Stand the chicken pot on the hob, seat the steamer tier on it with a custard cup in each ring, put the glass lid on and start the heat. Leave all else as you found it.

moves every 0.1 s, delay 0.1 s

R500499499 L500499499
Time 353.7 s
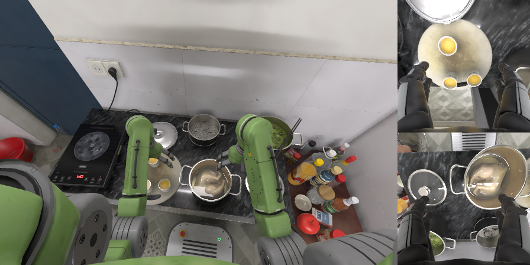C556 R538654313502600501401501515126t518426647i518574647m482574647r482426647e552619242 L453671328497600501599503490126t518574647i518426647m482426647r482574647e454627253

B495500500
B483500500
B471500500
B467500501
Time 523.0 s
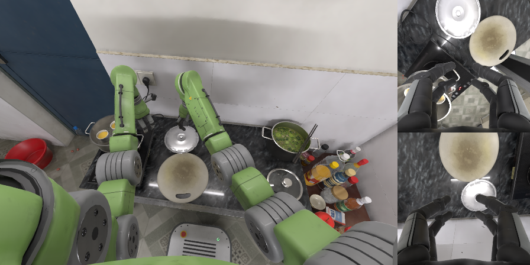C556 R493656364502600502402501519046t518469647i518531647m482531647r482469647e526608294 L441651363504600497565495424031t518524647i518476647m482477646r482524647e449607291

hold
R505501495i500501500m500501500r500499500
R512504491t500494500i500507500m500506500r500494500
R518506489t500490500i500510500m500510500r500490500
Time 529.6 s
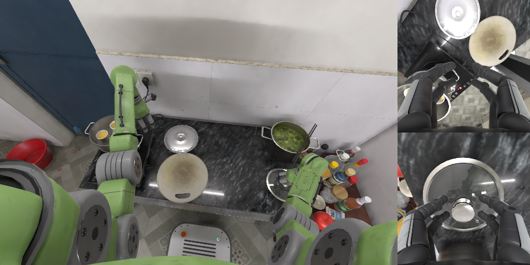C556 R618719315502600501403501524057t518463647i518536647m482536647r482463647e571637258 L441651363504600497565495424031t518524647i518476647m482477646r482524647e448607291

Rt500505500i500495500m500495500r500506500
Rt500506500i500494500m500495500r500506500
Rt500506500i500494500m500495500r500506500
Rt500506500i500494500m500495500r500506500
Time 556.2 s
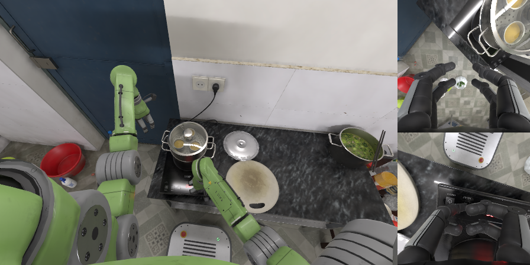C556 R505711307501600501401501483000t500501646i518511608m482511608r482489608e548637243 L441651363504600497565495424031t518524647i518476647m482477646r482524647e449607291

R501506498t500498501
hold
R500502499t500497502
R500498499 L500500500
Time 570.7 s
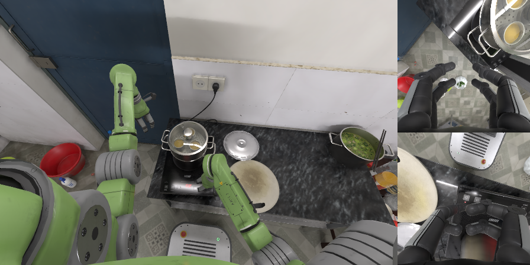C556 R515696305501600502401501483000t500500647i518511608m482511608r482489608e552635236 L441650363504600497565495424031t518524647i518476647m482477646r482524647e449606291

R497515501
R497517501
R496518500
R497517499
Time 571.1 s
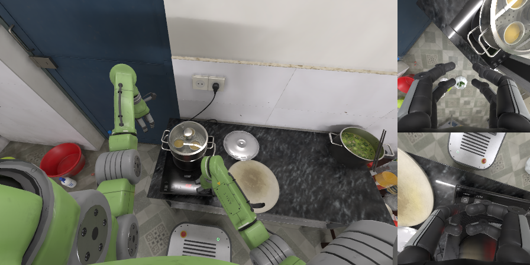C556 R513703306501600502401501483000t500500647i518511608m482511608r482489608e552637238 L441650363504600497565495424031t518524647i518476647m482477646r482524647e449606291

R499514499
R501512499
R501510500
R500507499
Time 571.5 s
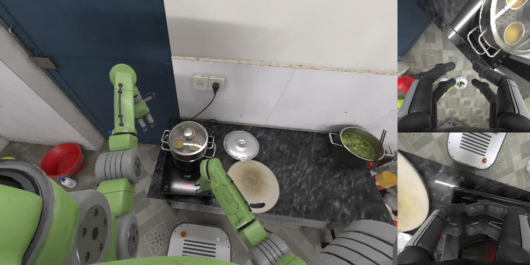C556 R513710306501600502401501483000t500500646i518511608m482511608r482489608e551638239 L441650363504600497565495424031t518524647i518476647m482477646r482524647e449606291

R500505498
Rt500499501
hold
R501504498t500499502
R501499498
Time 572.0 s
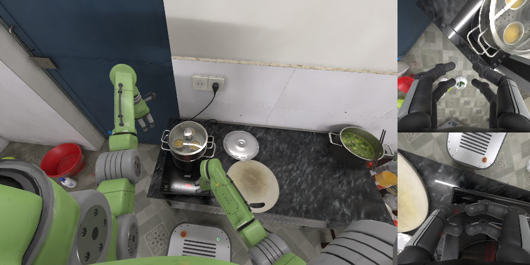C556 R513710307501600502401501483000t500501646i518511608m482511608r482489608e551639239 L441650363504600497565495424031t518524647i518476647m482477646r482524647e449606292

R500494498t500498502
R500485499t501497502
R501478500
R503476500t500500499
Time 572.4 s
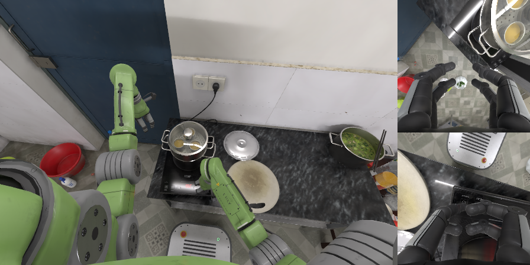C556 R513706306501600502401501483000t500499648i518511608m482511608r482489608e552638238 L441650363504600497565495424031t518524647i518476647m482477646r482524647e449606291

R505477499
R505482500
R504488500
R503494500
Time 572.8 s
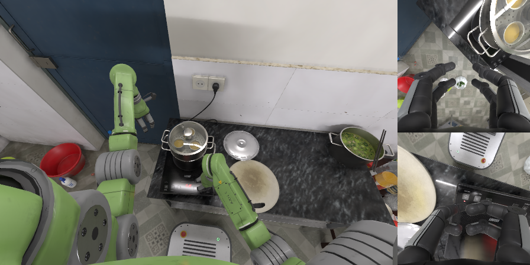C556 R514697307501600502401501483000t500500647i518511608m482511608r482489608e552636238 L441650363504600497565495424031t518524647i518476647m482477646r482524647e449606291

R501497500
hold
hold
R493506498
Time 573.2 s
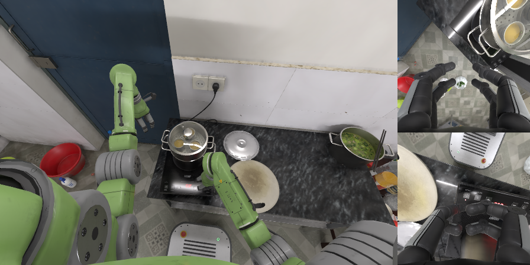C556 R515696307501600502401501483000t500500647i518511608m482511608r482489608e552636238 L441650363504600497565495424031t518524647i518476647m482477646r482524647e449606291

R485512497499501499500
R480515497
R480516498500500500500
R485517499
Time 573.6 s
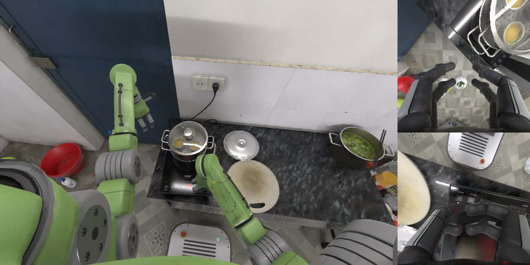C556 R508701306502600501401502484000t500500647i518511608m482511608r482489608e550637241 L441650363504600497565495424031t518524647i518476647m482477646r482524647e449606291

R491517498
R497515498
R500512498
R501509498
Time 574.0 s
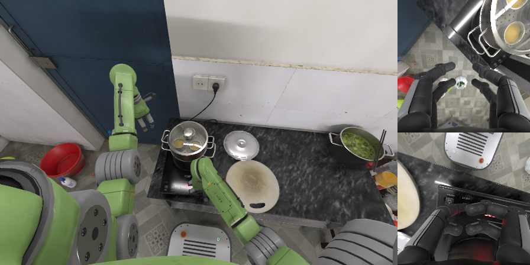C556 R505708306502600501401502484000t500500647i518511608m482511608r482489608e549638242 L441650363504600497565495424031t518524647i518476647m482477646r482524647e449606291

R501508498
hold
hold
Rt500499501
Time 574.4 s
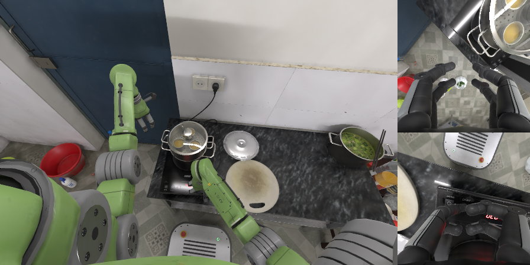C556 R505710306502600502401502484000t500501646i518511608m482511608r482489608e548639243 L441650363504600498565495424031t518524647i518476647m482477646r482524647e449606292

R500504499t500499502
R500500499
R500494499
R503486499
R509478499
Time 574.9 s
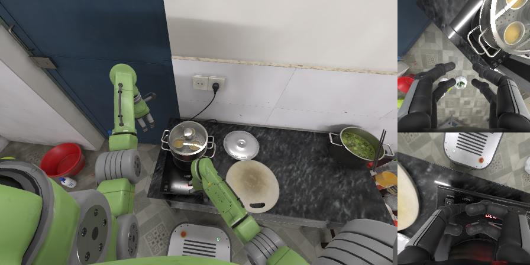C556 R505708306502600501401502484000t500500647i518511608m482511608r482489608e549639242 L441650363504600497565495424031t518524647i518476647m482477646r482524647e449606291

R524470498
R538466498t500500499
R539472498e509489485
R531482498
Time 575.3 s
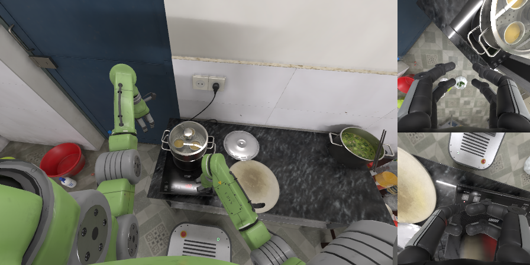C556 R516696306501600502401501484000t500500647i518511608m482511608r482489608e552636237 L441650363504600497565495424031t518524647i518476647m482477646r482524647e449606291

R518491499
R506498500
hold
hold
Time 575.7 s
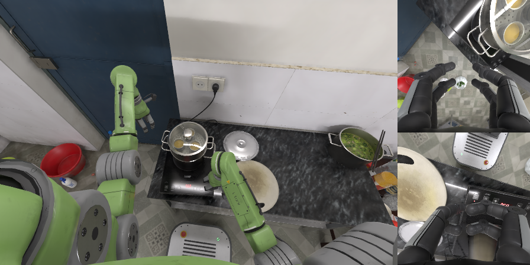C556 R522694306501600501401501484000t500500647i518511608m482511608r482489608e553635235 L441651363504600497565495424031t518524647i518476647m482477646r482524647e449607291

hold
hold
hold
hold
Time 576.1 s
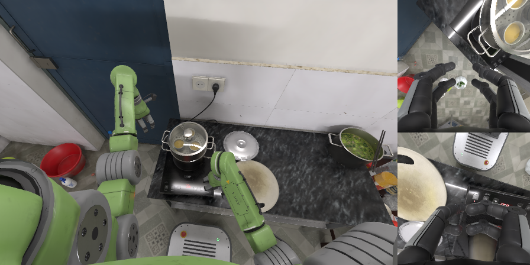C556 R522694306502600501401502484000t500500647i518511608m482511608r482489608e553635235 L441651363504600497565495424031t518524647i518476647m482477646r482524647e449607291

hold
hold
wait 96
Rt510488505i500494502
hold
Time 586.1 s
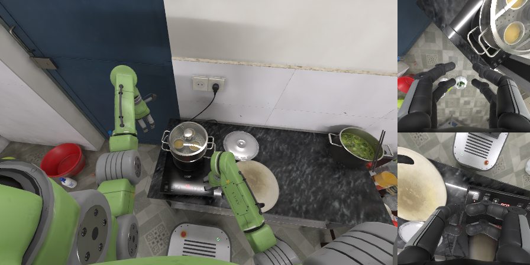C556 R522694306502600501401502484000t500500647i518511608m482511608r482489608e553635235 L441651363504600497565495424031t518524647i518476647m482477646r482524647e449607291

Rt510488504i500504505
Rt510487502i500508507
Rt509487501
Rt506487500i500509506
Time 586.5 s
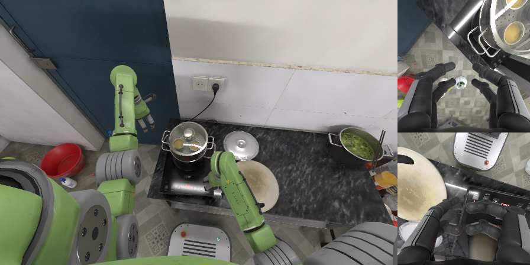C556 R522694306502600501401502484014t514483652i518513614m482511608r482489608e553635235 L441651363504600497565495424031t518524647i518476647m482477646r482524647e449607291

Rt503488499i500510506
Rt501488499i500510505
Rt500491499i500511505
Rt500496499i500511504
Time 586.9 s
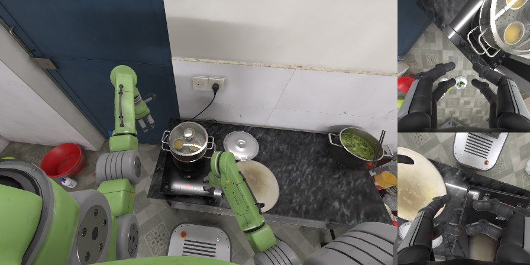C556 R522694306502600501401502484040t519467652i518523621m482511608r482489608e553635235 L441651363504600497565495424031t518524647i518476647m482477646r482524647e449607291

Rt500500499i500509504
Rt500502499i500507504
Rt500502499i500505503
Rt500502499i500505503
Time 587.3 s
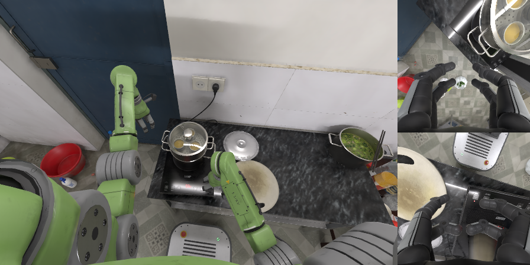C556 R522694306502600501401502484052t518466650i518534626m482511608r482489608e553635235 L441651363504600497565495424031t518524647i518476647m482477646r482524647e449607291

Rt500502499i500504503
Rt500502499i500504503
Rt500502499i500504503
Rt500503499i500504503
Rt500503499i500504503
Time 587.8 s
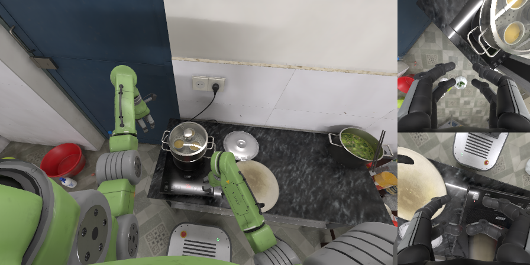C556 R522694306502600501401502484055t518470649i518541631m482511608r482489608e553635235 L441651363504600497565495424031t518524647i518476647m482477646r482524647e449607291

Rt500502498i500504503
Rt500502498i500504503
Rt500502498i500505502
Rt500503498i500505502
Rt500503498i500505502
Rt500503498i500505502
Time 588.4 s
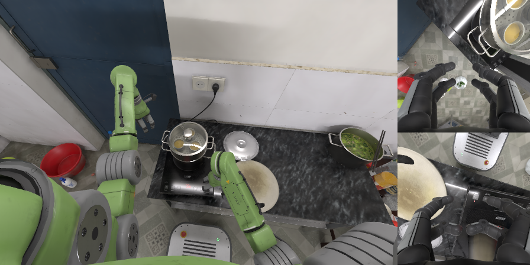C556 R522694306502600501401502484058t518474645i518549636m482511608r482489608e553635235 L441651363504600497565495424031t518524647i518476647m482477646r482524647e449607291

Rt500503498i500505502
Rt500503498i500505502
Rt500503498i500505502
Rt500503498i500505501
Rt500503498i500505501
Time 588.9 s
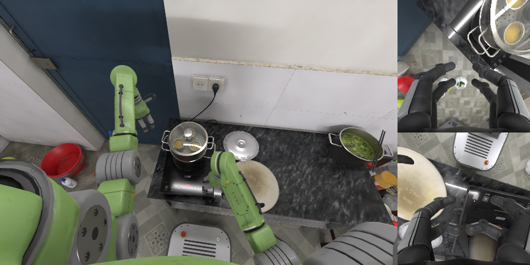C556 R522694306502600501401502484062t518479642i518557639m482511608r482489608e553635235 L441651363504600497565495424031t518524647i518476647m482477646r482524647e449607291

Rt500503498i500505501
Rt500503498i500505501
Rt500502498i500505501
Rt500502498i500505501
Rt500502498i500505500
Rt500502498i500505500
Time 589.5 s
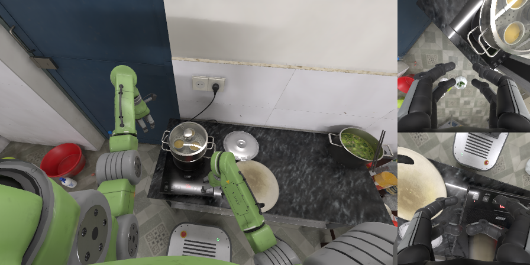C556 R522694306502600501401502484067t518484638i518567641m482511608r482489608e553635235 L441651363504600497565495424031t518524647i518476647m482477646r482524647e449607291

Rt500502497i500505500
Rt500502498i500505500
Rt500501498i500505500
Rt500501499i500505500
Ri500505500
Ri500505499
Ri500506499
Ri500506499
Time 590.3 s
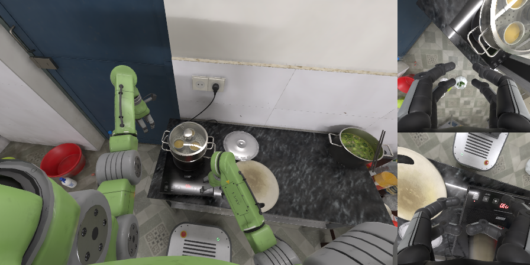C556 R522694306502600501401502484075t518487635i518578640m482511608r482489608e553635235 L441651363504600497565495424031t518524647i518476647m482477646r482524647e449607291

Ri500505499
Rt500500499i500506498
Ri500506498
Ri500506498
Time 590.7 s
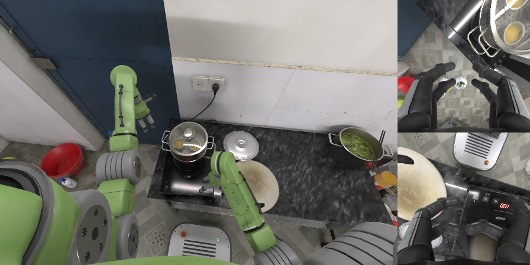C556 R522694306502600501401502484083t518487634i518586638m482511608r482489608e553635235 L441651363504600497565495424031t518524647i518476647m482477646r482524647e449607291

Ri500505498
Ri500506497
Rt500500499i500506497
Ri500506497
Ri500505496
